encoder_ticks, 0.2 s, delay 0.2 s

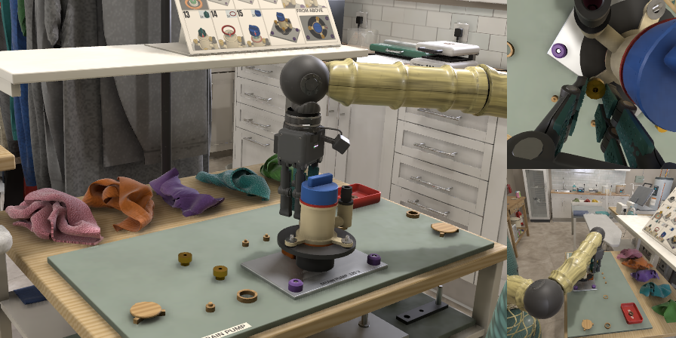R joints 121 53 74 109 -70 -93 -136, 677 -254 105, 0 0 -100, -17 99 0, 22. Torso joints 405. Camera -42 660 533, 64 -71 -30, -73 -68 3
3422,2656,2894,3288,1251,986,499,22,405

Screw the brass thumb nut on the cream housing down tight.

3442,2660,2868,3284,1260,994,769,15,405
